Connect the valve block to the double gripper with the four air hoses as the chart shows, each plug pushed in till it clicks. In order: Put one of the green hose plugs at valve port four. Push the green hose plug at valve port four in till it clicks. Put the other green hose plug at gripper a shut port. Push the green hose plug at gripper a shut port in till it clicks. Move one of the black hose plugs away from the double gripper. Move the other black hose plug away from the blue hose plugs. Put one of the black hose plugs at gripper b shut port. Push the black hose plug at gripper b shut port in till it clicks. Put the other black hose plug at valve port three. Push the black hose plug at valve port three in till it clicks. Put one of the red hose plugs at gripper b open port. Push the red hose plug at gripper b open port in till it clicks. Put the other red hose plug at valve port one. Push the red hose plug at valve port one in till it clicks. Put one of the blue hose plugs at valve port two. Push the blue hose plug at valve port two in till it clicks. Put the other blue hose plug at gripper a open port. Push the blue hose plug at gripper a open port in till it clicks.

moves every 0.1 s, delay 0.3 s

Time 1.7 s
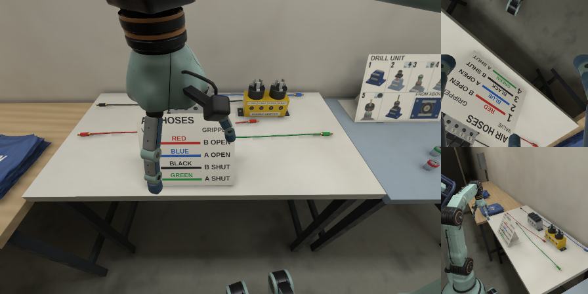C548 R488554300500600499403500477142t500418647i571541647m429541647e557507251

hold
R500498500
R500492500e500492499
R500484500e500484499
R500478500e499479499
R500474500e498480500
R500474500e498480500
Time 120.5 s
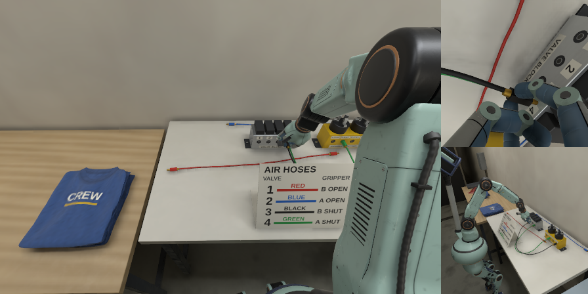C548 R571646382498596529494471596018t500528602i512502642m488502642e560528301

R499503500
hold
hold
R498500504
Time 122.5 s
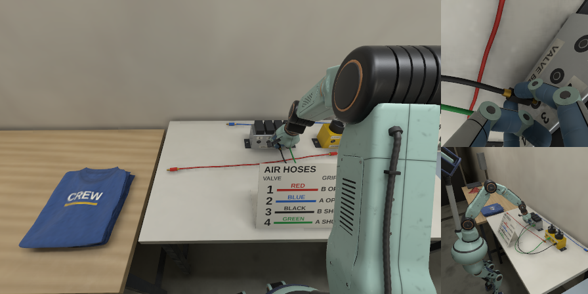C548 R568652388499596529497471596018t500528602i512501641m488501641e559533307

R500500505
R500500505
R500500505
hold
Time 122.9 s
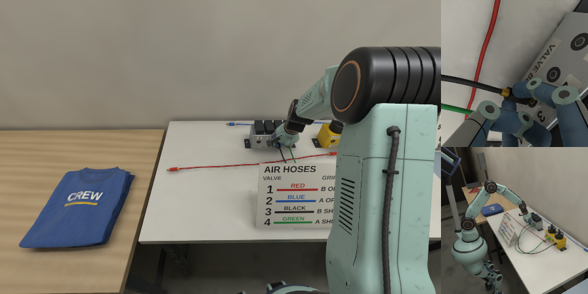C548 R568651389499596529497471596018t500528602i512499641m488499641e559534308

R500499502
R500500499
hold
hold
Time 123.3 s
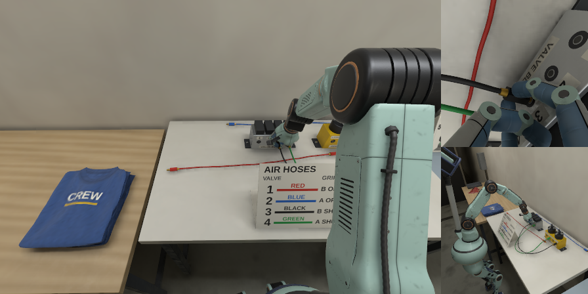C548 R568651390499596529497471596018t500528602i512499641m488498641e559534308

hold
Ri508505499m492505499
Rt500501501
R500499500i507506499m493506499
Ri509507501m491507501
Rt500500498i505506504m495507504
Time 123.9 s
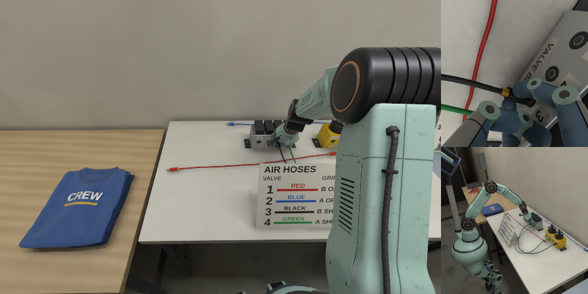C548 R568651390499596529497471596020t500528602i514501640m486501640e559534308

Rt500499498i500504504m500505504
Ri496502503m503502503
Ri497501503m502501503
Ri499501503m501501503
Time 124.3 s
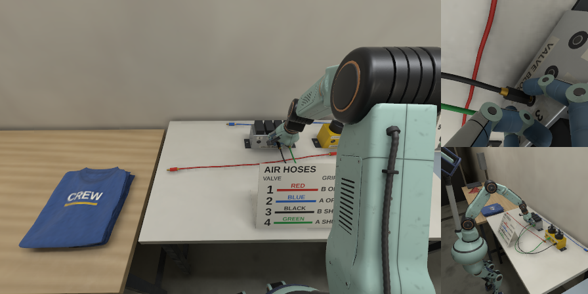C548 R568651390499596529497471596035t500529601i523509642m477509642e559534308

Rt500500501
hold
Rt500501502
R500501499t500501500
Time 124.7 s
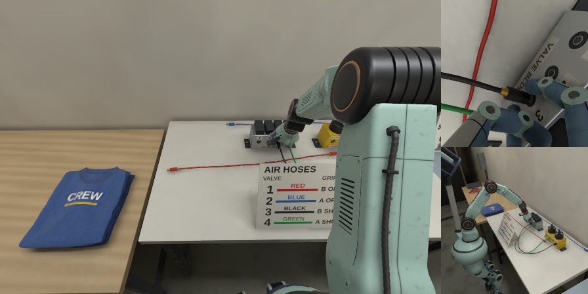C548 R568651390499596529497471596033t500528601i520511647m480511647e559534308

R500502495502500501500t500500501
R501502490505500501500
R501502487506500500500
R501502487506501500500
R501501492
hold
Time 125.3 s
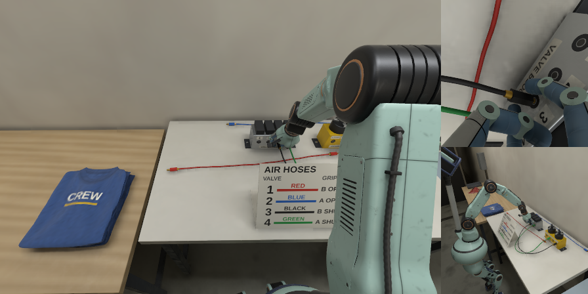C548 R568652387498594534497466594033t500528603i520511647m480511647e559531305

R501500500
hold
Ri496498501m504498501
Ri491495496m509495496
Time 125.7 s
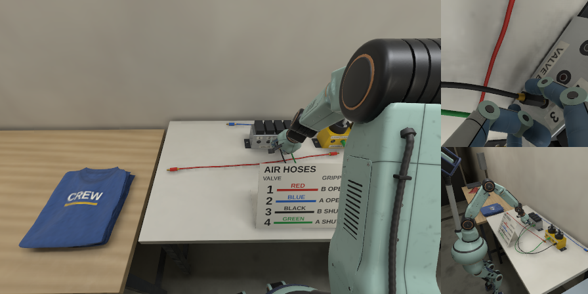C548 R569652384499593537498463593033t500528603i520511647m480511647e560530304

Ri491495496m509495496
Ri491495496m509495496
Ri491496495m509495495
Ri491496495m509495495
